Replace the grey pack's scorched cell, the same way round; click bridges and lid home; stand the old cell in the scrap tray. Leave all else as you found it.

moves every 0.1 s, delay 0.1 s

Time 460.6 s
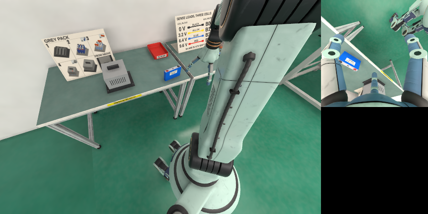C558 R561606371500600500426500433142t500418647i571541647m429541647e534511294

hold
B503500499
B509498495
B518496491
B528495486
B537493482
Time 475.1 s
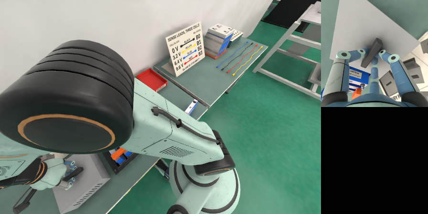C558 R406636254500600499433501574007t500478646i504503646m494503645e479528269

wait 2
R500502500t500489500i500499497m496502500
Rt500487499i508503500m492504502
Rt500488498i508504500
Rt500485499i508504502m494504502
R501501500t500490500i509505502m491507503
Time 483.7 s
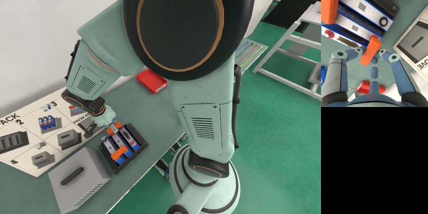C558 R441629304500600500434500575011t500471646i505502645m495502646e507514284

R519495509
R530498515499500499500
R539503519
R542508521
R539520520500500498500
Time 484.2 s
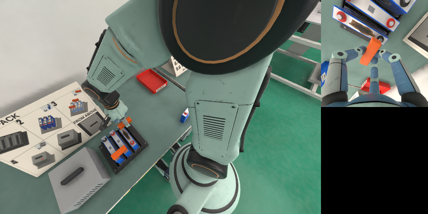C558 R456629311501600499434501575011t500471646i505502645m495502646e515511283

R533533517500501498500
R528541514
R523542511
R518541508
R512537505
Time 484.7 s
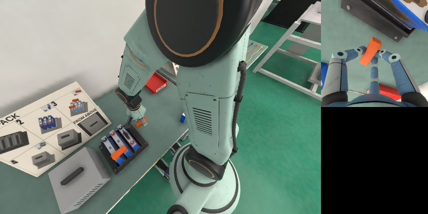C558 R472648319502600498435503576011t500471646i505502645m495503646e513513289

R505529503
R501520501
R500514500
R500510499
hold
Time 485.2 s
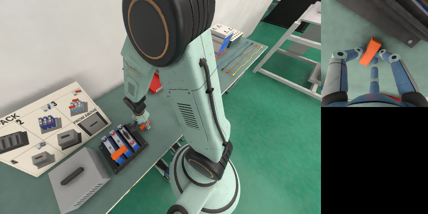C558 R475661320502600499435503576011t500471646i505502645m495503646e504519297

hold
hold
R500502500t500494500i505503501m497502500
Rt500490500m494503501
Rt500488500m495503501
Rt500492500
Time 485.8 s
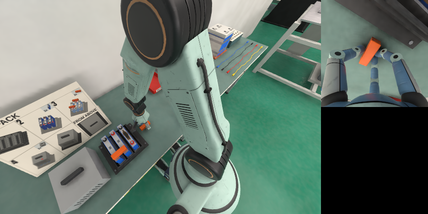C558 R475661320502600499435503576019t500464646i508504645m493504645e503520298

Rt500502500i504503502m494503502
Rt500506500i505504503m492505503
Rt500507500i507505504m490506504
Ri508505505m489506504
Ri509505505m490505504
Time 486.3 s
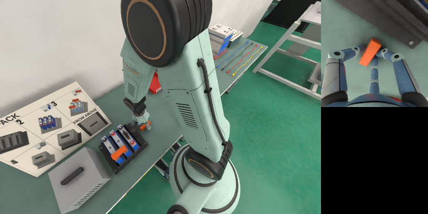C558 R475661320502600499435502576023t500465646i509506646m489507646e503520298

Rm492503504
hold
hold
R500497500
R500490500
R499480499500502499500i496497497m506497497
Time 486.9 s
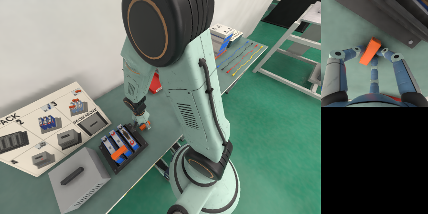C558 R475660320502600499435502576030t500467646i514508650m484509649e504519297

R498473498500505499500t500498501
R496469493500513500500t500497501
R492468489500521501500t500497501
R490470487500527500500t500498500
R489473487500530500500
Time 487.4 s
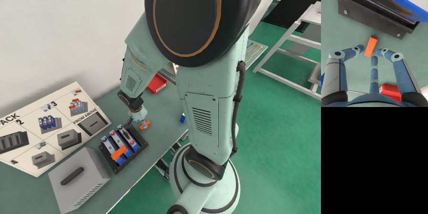C558 R473646317502600499450502587024t500464647i511506647m489506647e513513288

R490474486500531500500t500499500
R491474485500532501500
R490478485500532501500
R490483485500532500500
R489490484500532500500
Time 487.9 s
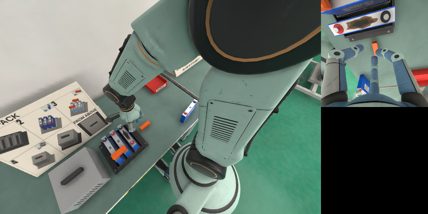C558 R467631309500600499507501600025t500463647i510506647m489506647e522509281

R489496484500531500500
R490498484500531500500
R491500485500530500500
R492505488500525500500
R495510492500518500500
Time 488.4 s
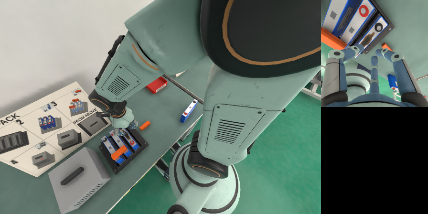C558 R461629301500600500562500579025t500463647i510506647m489506647e523509279

R497512496500510500500
R499512498500504500500
R500507499
hold
hold
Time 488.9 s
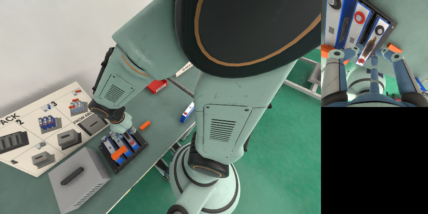C558 R459634298501600500575500567025t500463647i510506647m489506647e518510281

R501505499
R501511498500500501500
R500512499
R500511500
R500510500
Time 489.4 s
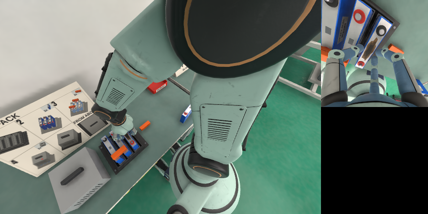C558 R459637298500600500575500567025t500463647i510506647m489506647e516510282

R500509500
R500505500
hold
Rt500499500
Rt500498500
Rt500499500i495498500m504498500
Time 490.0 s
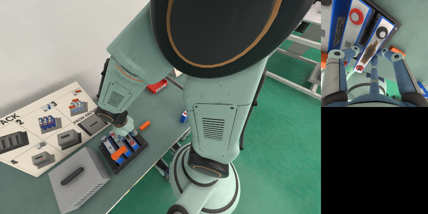C558 R459641298499600500575501567025t500463646i510506647m489506647e513511283

hold
Ri495497500m505498500
Ri496497499m505497499
Rt500510498i488492492m512493492
Rt500521493i476486480m523487481
Rt500529488i468482469m531482470
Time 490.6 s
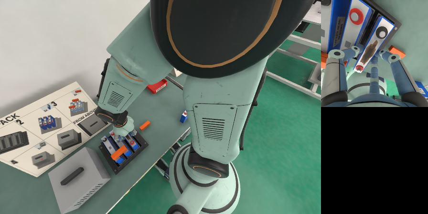C558 R459641298500600500575500567017t500464646i506503647m494503646e513511283

Rt500527489i469483471m529483472
Rt500528489i469482471m530483472
hold
Rt500527489
R500499500
R500497500
R500494500
R500490500
R500487500
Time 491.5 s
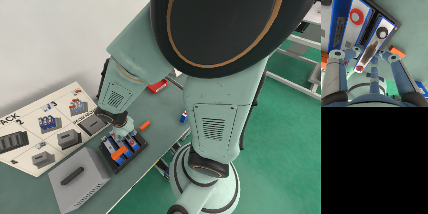C558 R459641298500600500575500567014t500466646i505503646m495503645e514511282

R500488500
R500491500
R500491500
R500493501
hold
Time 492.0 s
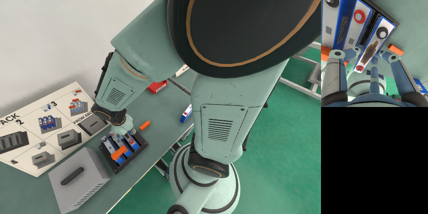C558 R459636298500600500575500567014t500466646i505503646m495503645e517510281

hold
hold
R500493500
R500487500
R500481502
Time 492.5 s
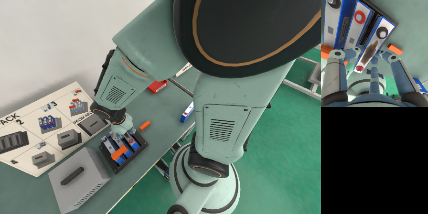C558 R459634298500600500575500567014t500466646i505503646m495503645e518510281

R501479506
R503482516
R506486527
R508492539
R509496547
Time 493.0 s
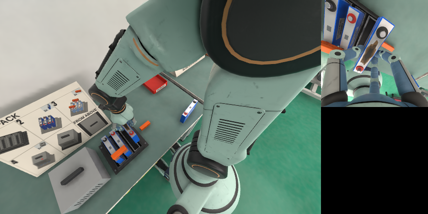C558 R461626307500600500575500567014t500466646i505503646m495503645e523508279

R511498551
R512499553500501500500
R512500554
R511499556
R511499555
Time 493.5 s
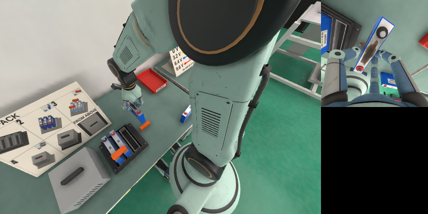C558 R468627335500600499575501566014t500466646i505503646m495503645e519511286

R512499552
R512499553
R512499554
R512500554
R512499553
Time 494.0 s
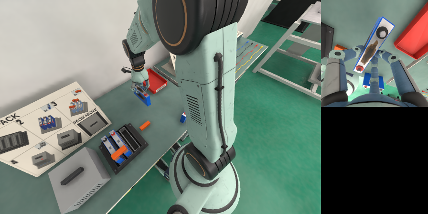C558 R476627365500600499575501566014t500466646i505503646m495503645e514517300

R511499554
R510499553
R509499552
R509498552
R510499551
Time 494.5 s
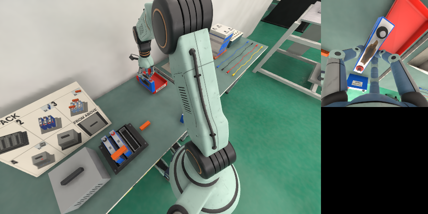C558 R482628394500600499575501566014t500466646i505503646m495503645e512528318

R511499547
R510498541
R508497533
R505498523
R502498513
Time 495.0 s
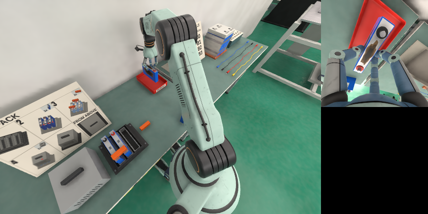C558 R488628416500600499575501566014t500466646i505503646m495503645e512543335

R501498505
R500497502
R500498500
hold
hold
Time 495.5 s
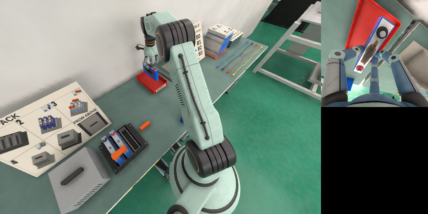C558 R488628419500600499575500566014t500466646i505503646m495503645e513547337

hold
R501501498
R501507496
R501515494499499500500
R501521493
R502521495
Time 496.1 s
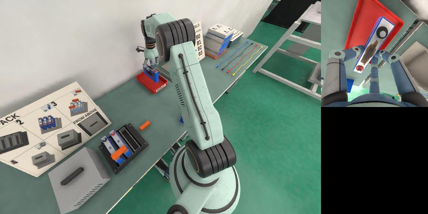C558 R489632417500600499575500566014t500466646i505503646m495503645e512547337

R501516498500500501500
R501511500
R501506500
R500502500
R500499499
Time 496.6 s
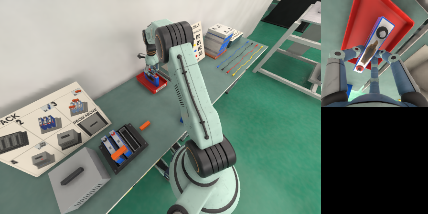C558 R489642416500600499575501567014t500466646i505503646m495503645e512548338

hold
hold
R500501500t500506498i484491487m514491489
Rt500488500i508504501m491505502
R500501499t500484499m492505501
Rt500484499i508505502
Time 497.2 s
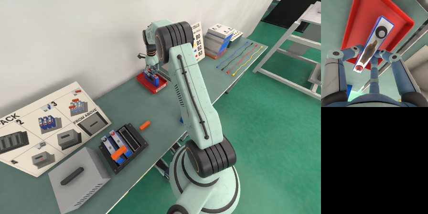C558 R489642416499600499575501567022t500460646i507504645m493504645e512549339

Rt500498500i507505501m494503501
Rt500507501i503502500m498501501
hold
Rt500505501i499499500
hold
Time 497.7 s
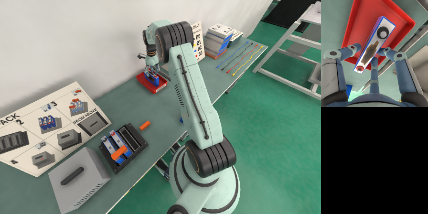C558 R489642416499600499575501567034t500457646i514508647m486508647e512549339

hold
hold
R500493500
R500485500
R500479500
R502475497500502500500
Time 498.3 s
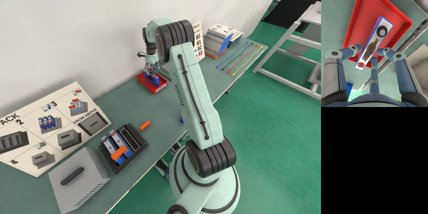C558 R489638416499600499575501567032t500458646i513508647m486508647e512547338

R509478488500506499500
R517484478500511499500
R526491469500516500500
R532496463500520500500
R535499457499523500500
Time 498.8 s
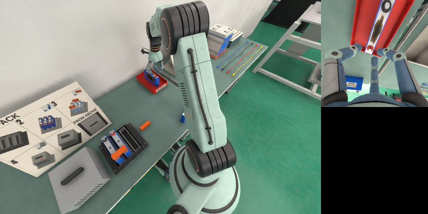C558 R498629405500600500586500551032t500458646i513508647m486508647e516535329

R534500454499523500500
R534500455499522499500
R534499458499522499500
R534500459499522500500
R535500457499522500500
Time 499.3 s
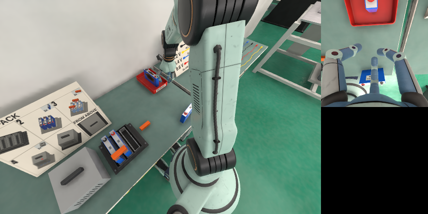C558 R516629381499600500600501510032t500458646i513508647m486508647e523519311

R535500456499522499500
R535500456499522499500
R534501456499522499500
R532501457499522499500
R532502457499522499500
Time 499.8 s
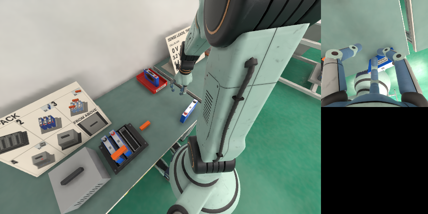C558 R534630356499600500595501468032t500458646i513508647m486508647e528511292

R533503458499522499500
R530504463500519499500
R525506469500516499500
R515509482499510499500
R508510492
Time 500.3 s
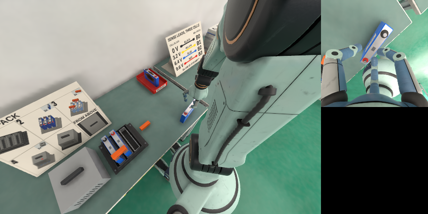C557 R548632336499600501578501437032t500459646i513508647m486508647e529507278

R503506498499501499500
R501502500
R500501500500500500500
hold
hold
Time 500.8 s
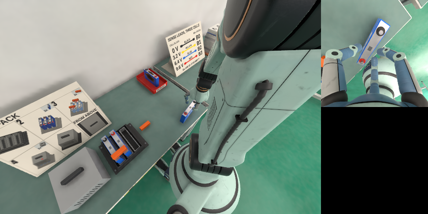C558 R550635334499600500576500435032t500459646i513508647m486508647e529508280

hold
R501506499
R501512497
R501514498500501500500
R500513499
R500512499
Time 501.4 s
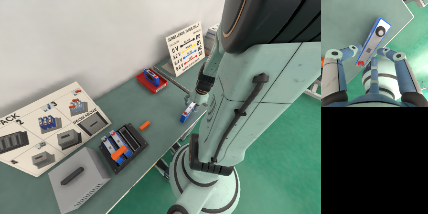C558 R550639334499600500576500435032t500459646i513508647m486508647e530508283

R500510499
R500505500
hold
hold
Rt500504501i495497500m505497500
Rt500504501
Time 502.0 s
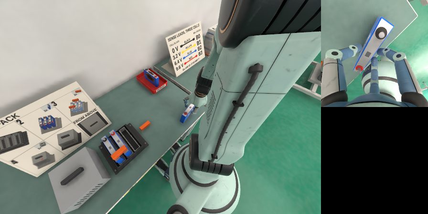C558 R550643333499600500576500435032t500459646i513508647m486508647e531509287

Rt500505500i495497500m506497499
Rt500506499i495497499m506497499
Rt500503500i495497500m505497500
Rt500502499i498499499m501499499
Rt500512497i487492491m513492491
